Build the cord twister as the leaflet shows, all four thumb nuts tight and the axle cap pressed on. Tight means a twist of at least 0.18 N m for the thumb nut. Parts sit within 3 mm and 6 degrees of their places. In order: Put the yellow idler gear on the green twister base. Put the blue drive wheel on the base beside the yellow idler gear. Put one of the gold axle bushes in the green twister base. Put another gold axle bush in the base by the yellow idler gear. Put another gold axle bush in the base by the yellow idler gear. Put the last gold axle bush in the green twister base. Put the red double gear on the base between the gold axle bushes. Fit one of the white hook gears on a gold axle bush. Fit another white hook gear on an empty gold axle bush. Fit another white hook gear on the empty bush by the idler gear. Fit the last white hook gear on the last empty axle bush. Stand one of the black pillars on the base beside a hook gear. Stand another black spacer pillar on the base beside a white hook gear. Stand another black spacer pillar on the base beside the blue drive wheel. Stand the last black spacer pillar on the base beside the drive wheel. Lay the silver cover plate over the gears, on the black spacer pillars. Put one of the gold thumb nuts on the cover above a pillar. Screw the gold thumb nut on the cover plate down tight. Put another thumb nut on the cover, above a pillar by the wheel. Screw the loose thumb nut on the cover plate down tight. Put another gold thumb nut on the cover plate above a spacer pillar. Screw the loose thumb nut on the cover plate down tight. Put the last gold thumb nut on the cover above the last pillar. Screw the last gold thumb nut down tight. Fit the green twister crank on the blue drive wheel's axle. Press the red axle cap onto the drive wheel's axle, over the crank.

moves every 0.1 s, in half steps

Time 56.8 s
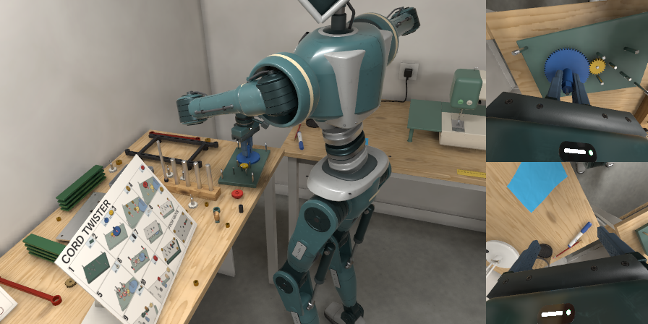C532 R569679621500600500432500426110e641599626 L491702583500600501437501422019e455623521

L501506499499504501500
L501504499500506500500
hold
L503506497500498500500
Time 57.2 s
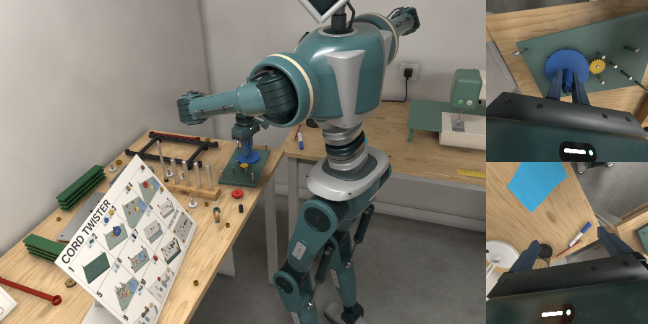C532 R569679622500600500432500426110e641599626 L491702583500600501435501424019e455623521

L503504497500494500500
hold
L502506496500502500500
L502506496500508500500
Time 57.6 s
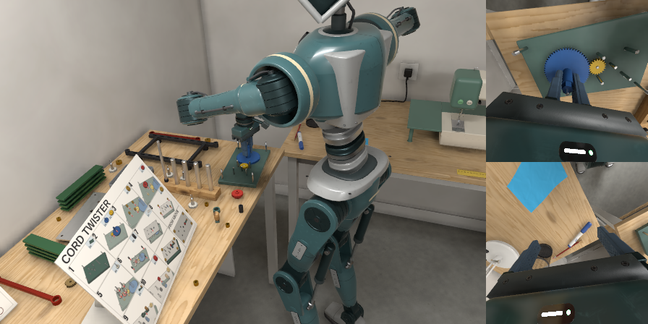C532 R569679622500600500432500426110e641599626 L491702583500600501436501423019e455623521

L503504494
L500504494499498499500
L500506494499494499500
hold
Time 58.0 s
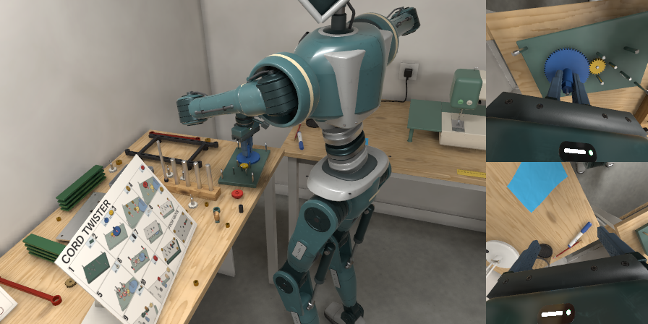C532 R569679622500600500432500426110e641599626 L491702583500600501437501423019e455623521

L499506493499500499500
L499506496499506499500
L497506497
L497506497499500501500
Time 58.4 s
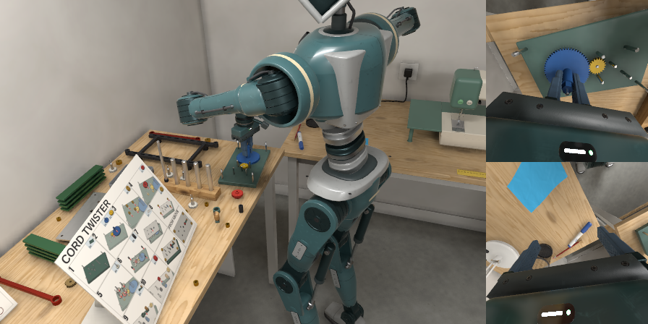C532 R569679621500600500432500426110e641599626 L491702583500600501435501424019e455623521

L497506497499494501500
L499506499500494500500
L499506501500498500500
L500504500500504500500
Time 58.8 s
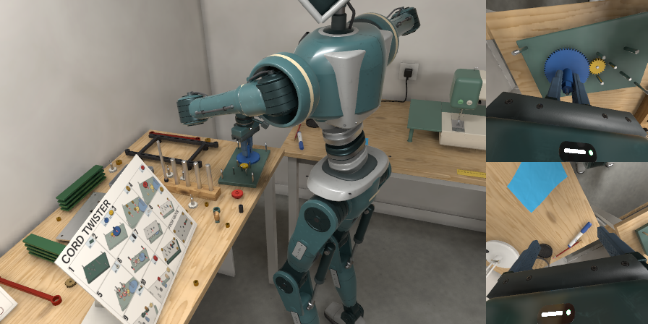C532 R569679621500600500432500426110e641599626 L491702583500600501437501423019e455623521

L503504500500506500500
hold
L503504500500496500500
L504504499500494500500
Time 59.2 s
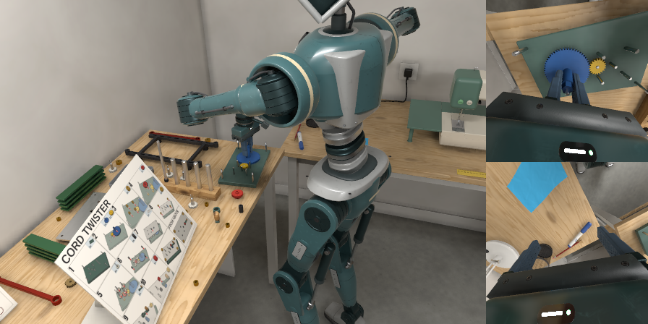C532 R569679621500600500432500426110e641599626 L491702583500600501437501423019e456623521

hold
L504504496500504500500
L504504496500506500500
L506504495
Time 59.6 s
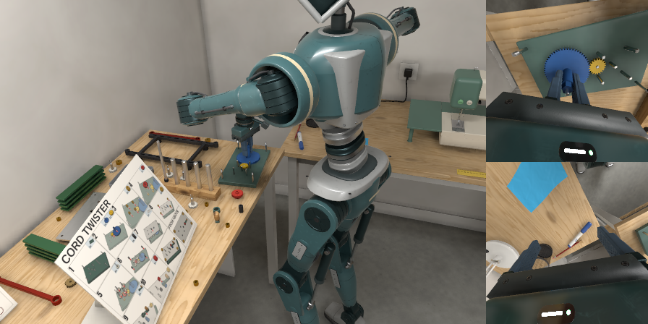C532 R569679622500600500432500426110e641599626 L491702583500600501435501424019e455623521

L506506495500498500500
L503504492500494500500
hold
L500500500500500500500
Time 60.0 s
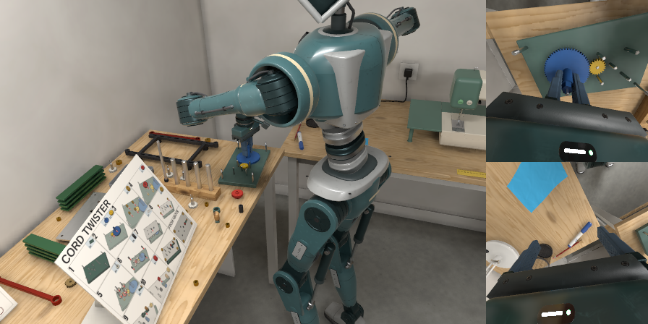C532 R569679622500600500432500426110e641599626 L491702583500600502437501422019e455623521

hold
hold
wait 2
L500500500500500500515
L500500500500500500509
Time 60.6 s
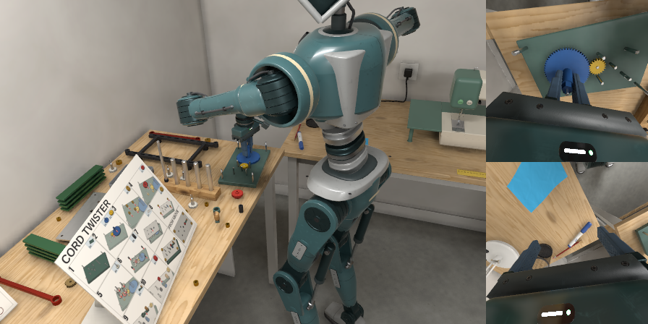C532 R569679622500600500432500426110e641599626 L491702583500600501437501422023e455623521

hold
hold
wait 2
L500492500
L501484499
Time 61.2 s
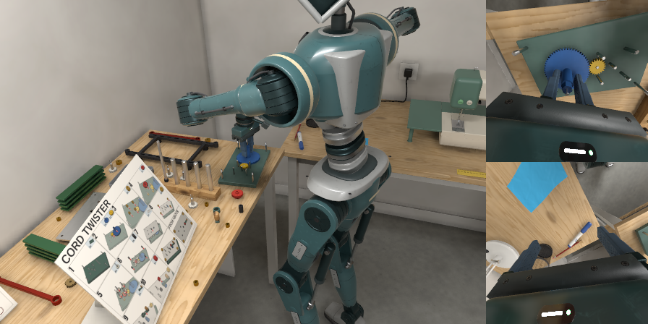C532 R569679622500600500432500426110e641599626 L491701583500600502437501422028e455623521

L501474499
L501462499
L500448500
L500438500
